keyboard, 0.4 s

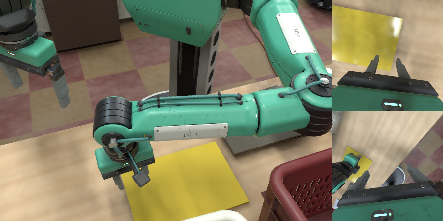R -248 427 455, 0 100 0, -90 0 43, 110. L -73 633 378, 9 100 3, -94 9 -32, 49. Camera 697, 0 73 69, 100 0 0

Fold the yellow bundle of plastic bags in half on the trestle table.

L> a6 f17 s1
